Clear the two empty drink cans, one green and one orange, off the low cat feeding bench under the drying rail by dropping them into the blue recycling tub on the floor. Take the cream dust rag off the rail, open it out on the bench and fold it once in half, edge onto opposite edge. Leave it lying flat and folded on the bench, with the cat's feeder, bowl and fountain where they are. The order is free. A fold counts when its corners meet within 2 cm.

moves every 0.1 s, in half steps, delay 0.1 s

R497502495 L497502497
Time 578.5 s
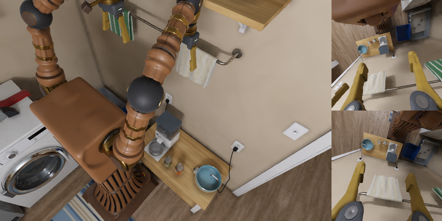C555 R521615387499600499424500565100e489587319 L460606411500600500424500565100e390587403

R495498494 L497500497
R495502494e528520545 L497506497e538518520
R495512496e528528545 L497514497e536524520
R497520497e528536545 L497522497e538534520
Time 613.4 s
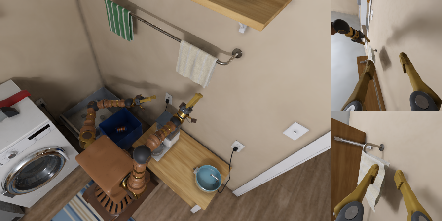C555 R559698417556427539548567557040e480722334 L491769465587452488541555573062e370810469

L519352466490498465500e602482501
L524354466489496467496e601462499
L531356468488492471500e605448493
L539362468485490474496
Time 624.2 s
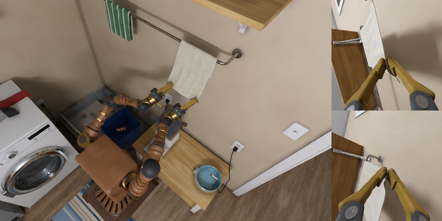C555 R554696406575439526543575551002e492721316 L521696434578447534537582544002e419758446

hold
hold
hold
hold
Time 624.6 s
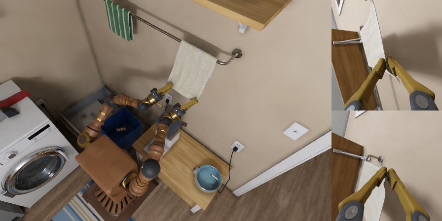C555 R554696406575439526543575551002e492721316 L521696434578447534537582544002e419758446

hold
hold
hold
hold
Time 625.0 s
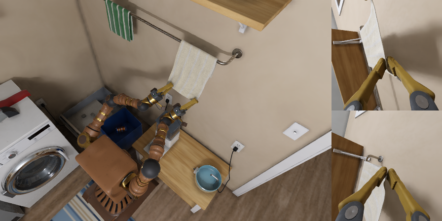C555 R554696406575439526543575551002e492721316 L521696434578447534537582544002e419758446

hold
hold
hold
hold
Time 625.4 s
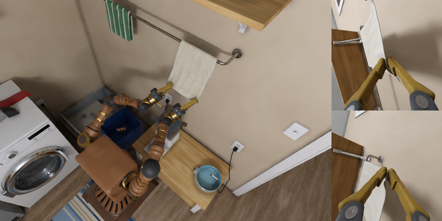C555 R554696406575439526543575551002e492721316 L521696434578447534537582544002e419758446

hold
hold
hold
hold
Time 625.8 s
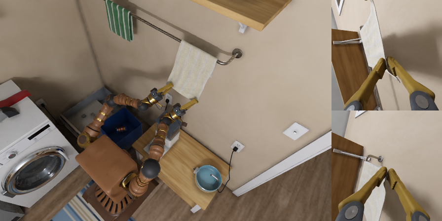C555 R554696406575439526543575551002e492721316 L521696434578447534537582544002e419758446

hold
hold
hold
hold
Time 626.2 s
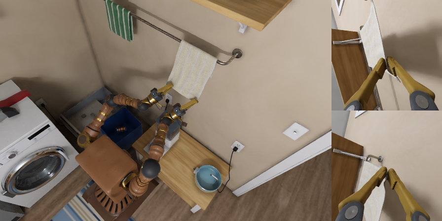C555 R554696406575439526543575551002e492721316 L521696434578447534537582544002e419758446

hold
hold
hold
hold
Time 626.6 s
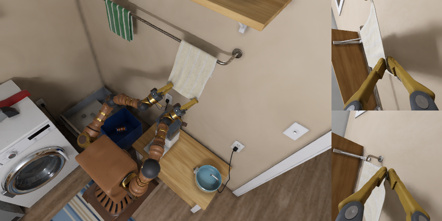C555 R554696406575439526543575551002e492721316 L521696434578447534537582544002e419758446

hold
hold
hold
hold
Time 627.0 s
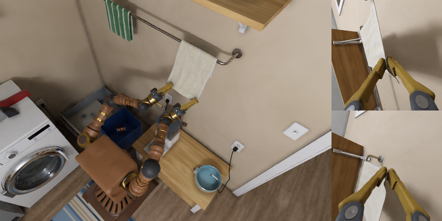C555 R554696406575439526543575551002e492721316 L521696434578447534537582544002e419758446

hold
hold
hold
hold
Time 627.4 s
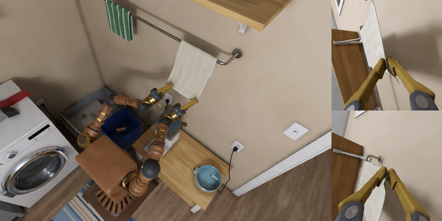C555 R554696406575439526543575551002e492721316 L521696434578447534537582544002e419758446

R493504475494498505500e553518485 L496508480497500503500
R493516456487496508500e588532448 L496520461492500506500
R495530429478494516500e623554409 L496534434486500510500
R494536412471492518500e632574395 L494544418483500515500
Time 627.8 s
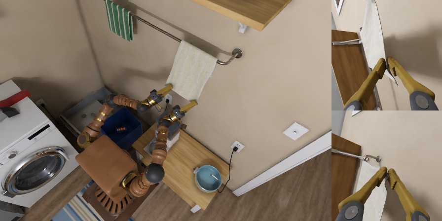C555 R554699403577443530540579547002e497723311 L521698430579449535536584542002e419758446

R492542401466492521500e627594389 L494550408480500517500
R493548395464490522500e612604397 L495552402479500519500
R498552394463490524500e596610411 L500556401476500522500
R504554396465488525500e579610422 L504558403474500523500
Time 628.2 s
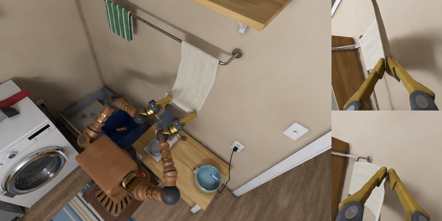C555 R553707388581461543527591532002e516737290 L521707416583461540527591532002e422755441

R511556401465488525500e567610435 L512560403469500526500
R518560405464486526500e557608447 L518560403468500528500
R527566410464486528500e549606459 L525562409465500531500
R534572420464484528500e541598471 L529566417465500531500
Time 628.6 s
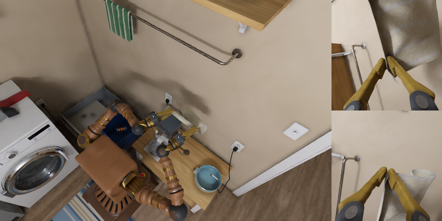C555 R555716371582482555512598514002e528756275 L523717400588481545513598515002e430752431

R542576442466486527500e535584482 L541574437468502528500
R552580468469488526500e532566500 L551580464474504523500
R559580506474492521500e530542518 L558578504483506515500
R562576536480496517500e526520529 L561574534491508508500
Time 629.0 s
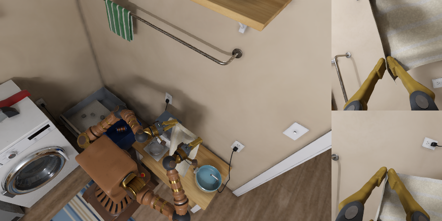C555 R562729363578506563496600495002e533772270 L530730390589503545498600497002e438754420

R560570557486498512500e523502539 L560566555497508501500
R559566565488500511500 L559564567501508498500
R558566569489500509500 L560562569503510497500
R558564569489500509500 L558564569503510497500
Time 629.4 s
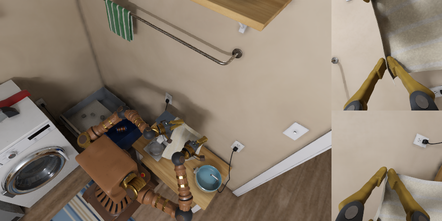C555 R573741372576518562488598486002e537775274 L541741399591506541496600495002e441762424

R557564571489500509500 L558564569503510497500
R560564569489500509500 L558562569503508499500
R558562569491500510500 L558562569503508499500
R558564569491500508500 L558562569503510497500e509564524
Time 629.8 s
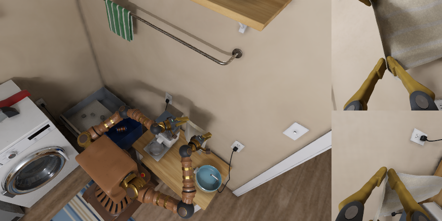C555 R583752384575526561483596479002e539772280 L551752411593504537497600497002e441771431

R558562569491500508500 L558562569503510497500e511568518
R558564569489500507500 L558562569503510497500
R558562569489500509500 L556562568503508497500
R557560566489500509500 L555560566503508497500
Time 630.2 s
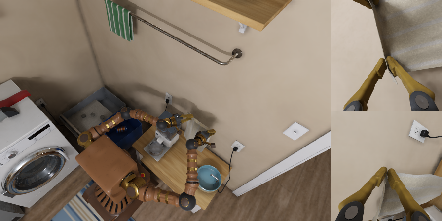C555 R594763396573534559478594474002e542770289 L562763423595502531499600499002e442780435

R550554560491500508500 L548556559503508497500
R541546551494500506500 L539546548
R526528531 L522530530501504498500
hold
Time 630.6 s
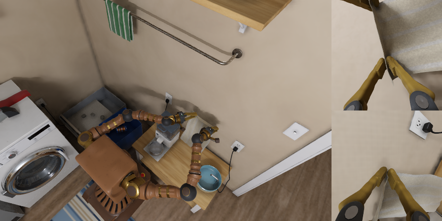C555 R602773406572541557473591469002e543767300 L570772433596500528500600500002e444786434

L499502502
hold
hold
hold
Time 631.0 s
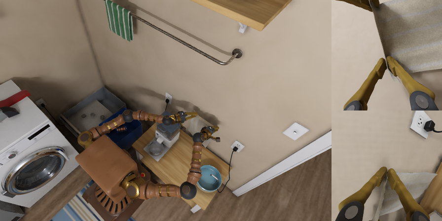C555 R603774407571541557473591469002e543767302 L571773435596500527500600500002e445787434

hold
R496500499
R498502499
R499504502
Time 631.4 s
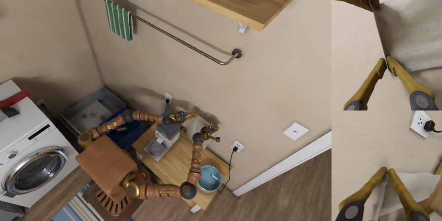C555 R603774407571541557473591469002e543767302 L571773434596500527500600500002e445787434

R501504503
R500502500
hold
hold
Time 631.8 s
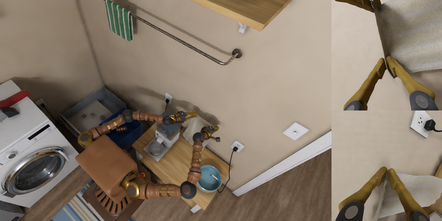C555 R604774408571541557473591469002e543767303 L571773434596500527500600500002e445787434

hold
hold
hold
hold
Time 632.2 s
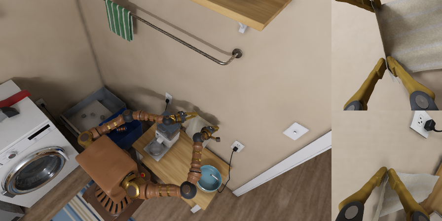C555 R604774408571541557473591469002e543767303 L571773434596500527500600500002e445787434

hold
hold
hold
hold
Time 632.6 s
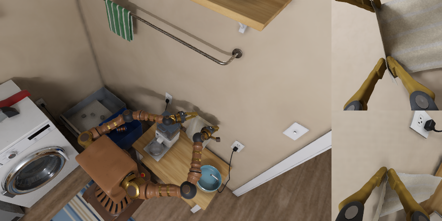C555 R604774408571541557473591469002e543767303 L571773434596500527500600500002e445787434

hold
hold
hold
hold
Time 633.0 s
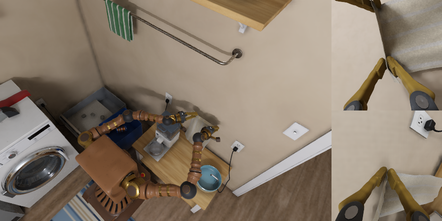C555 R604774408571541557473591469002e543767303 L571773434596500527500600500002e445787434

hold
hold
hold
hold
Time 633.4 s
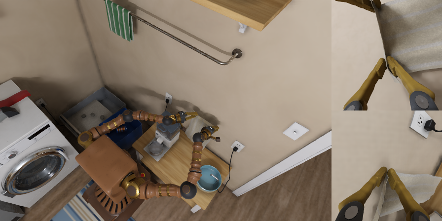C555 R604774408571541557473591469002e543767303 L571773434596500527500600500002e445787434

hold
hold
hold
hold
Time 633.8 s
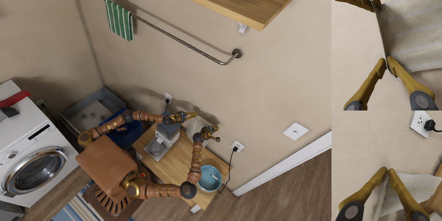C555 R604774408571541557473591469002e543767303 L571773434596500527500600500002e445787434

hold
hold
hold
hold
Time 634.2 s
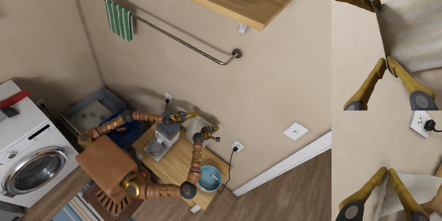C555 R604774408571541557473591469002e543767303 L571773434596500527500600500002e445787434

hold
hold
hold
hold
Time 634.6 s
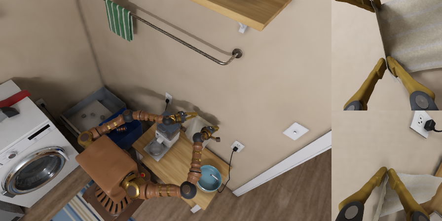C555 R604774408571541557473591469002e543767303 L571773434596500527500600500002e445787434

hold
hold
hold
hold
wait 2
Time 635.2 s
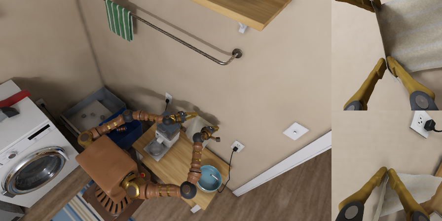C555 R604774408571541557473591469002e543767303 L571773434596500527500600500002e445787434

hold
R497522497495500503500 L497524497494500506500
R495548496492500506500 L495548496488500513500
R492572491489500509500 L493572496482500517500
R486580485486498512500e512524514 L487582489479496521500e507534498
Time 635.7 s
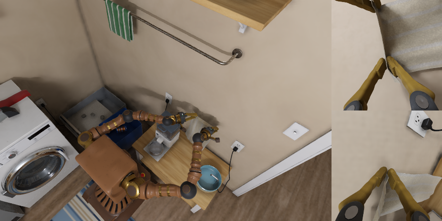C555 R603779408571544556472590466002e544768303 L571778434596504527497600496002e445788434

R470576468485498514500 L473578473478490522500
R455568450483500514500 L456570453480482523500
R443556434485500514500 L442560438482476524500
R438552426483500514500 L436554431484474524500
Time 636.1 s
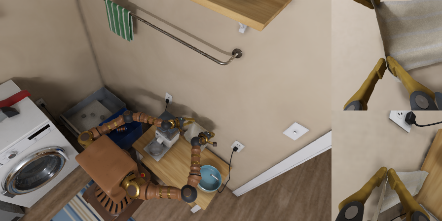C555 R599792402567553552466584459002e545772299 L567790430593519532485598483002e444792435

R438556426485500514500 L436558429485478522500
R439562426485500514500 L438564430485482520500
R441570429485500514500 L438572430483488520500e504534495
R441576429486500512500 L440576431482494517500e505542497
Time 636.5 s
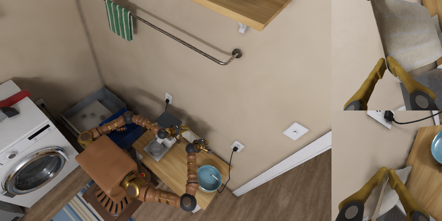C555 R589801390563562548460578452002e544776289 L557801418585533540477593472002e445792434

R442580431486500512500 L442580431482498517500e504546501
R442580431484502512500 L443580434482500517500e499546502
R444584432483502514500 L443584434479500519500e501552498
R444584432483500515500 L443586434479500521500
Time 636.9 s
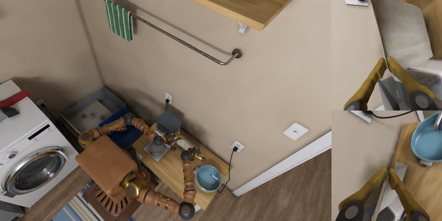C555 R579815379559569542455571446002e542783280 L547814407581545537468587462002e446798434

R445584434480500517500 L443586434476500522500
R445586434479500519500 L445588434476500522500
R445588434479500519500 L445588436476500522500
R445586434479500519500 L445588436476500522500
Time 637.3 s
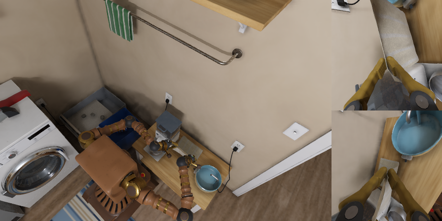C555 R570829368552578534449561439002e540789273 L538829397575559530459577451002e446806433

R445586434480500517500 L445588436476500522500
R447584435478500516500 L445586436476500522500e492562491
R449580437480500517500 L448582439477500520500e490562491
R452574441480500517500 L451576443479500519500e491560489
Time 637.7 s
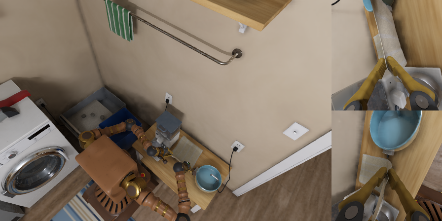C555 R561844358544586525444548433002e537796267 L529844386567571521450564442002e446814432

R454568446480500517500 L455568450482500517500
R458564449480500517500 L459562451483500514500
R461560452483500515500 L460560454483500514500
R461558452483502515500 L460560454485500514500
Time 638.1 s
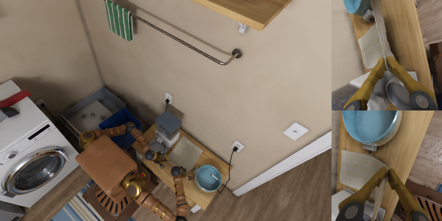C555 R554855350537592516440536428001e535801264 L522854379561578514445554436002e445823429

R461558452481502515500 L460560454485500514500
R461558452480500517500 L460558454486500512500
R461558452480500517500 L460558454486500512500
R461558450482500517500 L460558454486500512500
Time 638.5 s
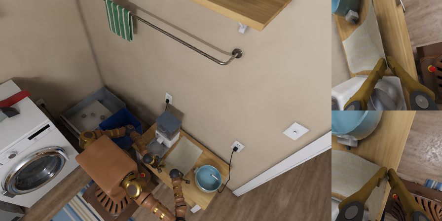C555 R548865342528596506437523426001e534803263 L516865371555584506442543431002e443830427

R461558450483500515500 L460560456486500512500e481548488
R461556452483500515500 L460558456486500512500e479548487
R462552454483500515500 L461556458486500512500
R467546460483500514500 L466548462488500511500
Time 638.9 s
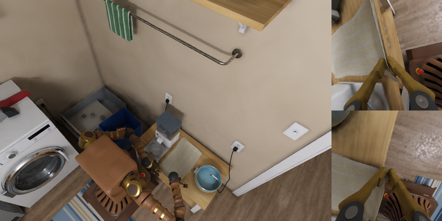C555 R541876334518598495436508424001e533804262 L509876362548588498439532428002e441837424

R477530472 L476532476491500508500
R488516484494500505500 L487516488
hold
hold
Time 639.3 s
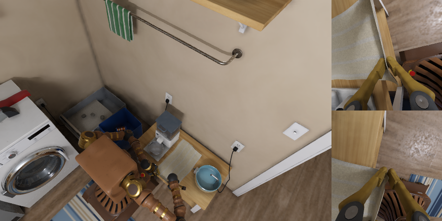C555 R537881330514598489435500424001e534804263 L505881359544589494438526426002e439841422

R499498496
hold
hold
hold
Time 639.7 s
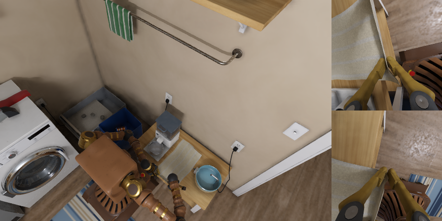C555 R537881330513598489435500424001e534804263 L505881359544589494437526426002e439841422

hold
hold
hold
hold
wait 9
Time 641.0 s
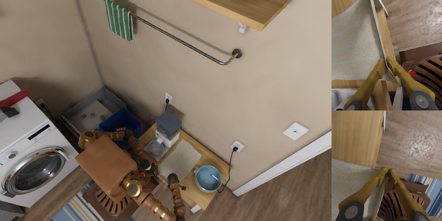C555 R537881330513598489435500424001e534804263 L505881359544589494437526426002e439841422

hold
hold
hold
hold
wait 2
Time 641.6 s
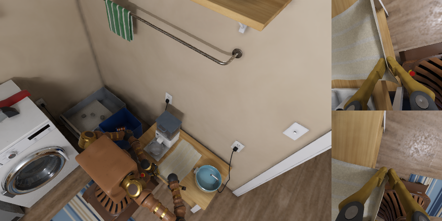C555 R537881330513598489435500424001e534804263 L505881359544589494437526426002e439841422

hold
hold
hold
hold
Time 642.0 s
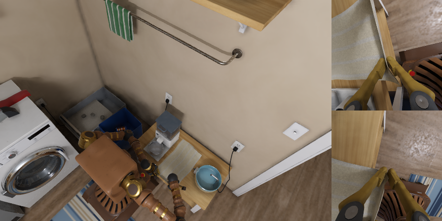C555 R537881330513598489435500424001e534804263 L505881359544589494437526426002e439841422

hold
hold
hold
hold
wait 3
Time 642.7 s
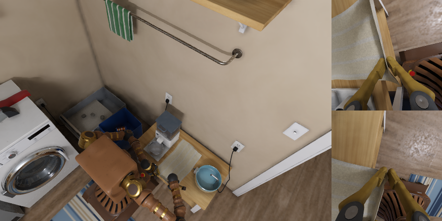C555 R537881330513598489435500424001e534804263 L505881359544589494437526426002e439841422

hold
hold
hold
hold
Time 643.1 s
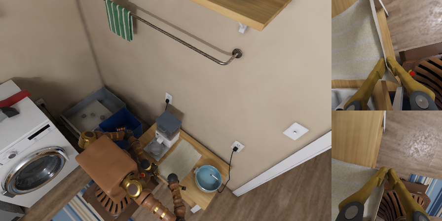C555 R537881330513598489435500424001e534804263 L505881359544589494437526426002e439841422

hold
hold
hold
hold
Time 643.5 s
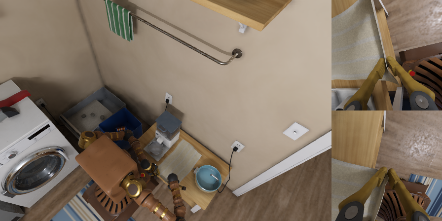C555 R537881330513598489435500424001e534804263 L505881359544589494437526426002e439841422

hold
hold
hold
hold
hold
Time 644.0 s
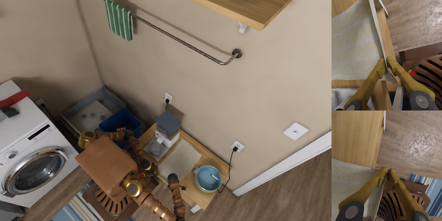C555 R537881330513598489435500424001e534804263 L505881359544589494437526426002e439841422

hold
hold
hold
hold
hold
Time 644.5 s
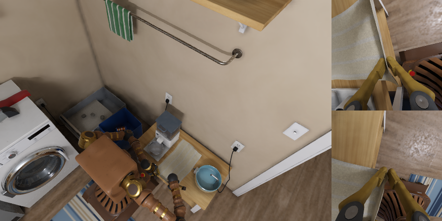C555 R537881330513598489435500424001e534804263 L505881359544589494437526426002e439841422

hold
hold
hold
hold
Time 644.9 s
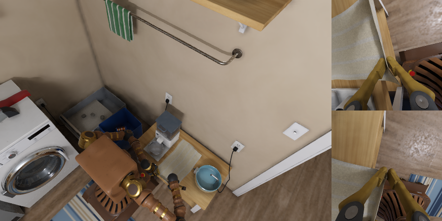C555 R537881330513598489435500424001e534804263 L505881359544589494437526426002e439841422

hold
hold
hold
hold
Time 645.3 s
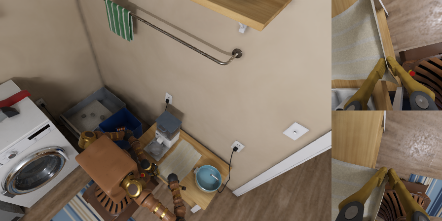C555 R537881330513598489435500424001e534804263 L505881359544589494437526426002e439841422

hold
hold
hold
hold
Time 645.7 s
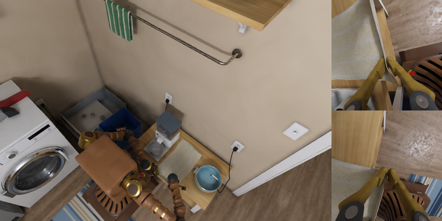C555 R537881330513598489435500424001e534804263 L505881359544589494437526426002e439841422

hold
hold
hold
hold
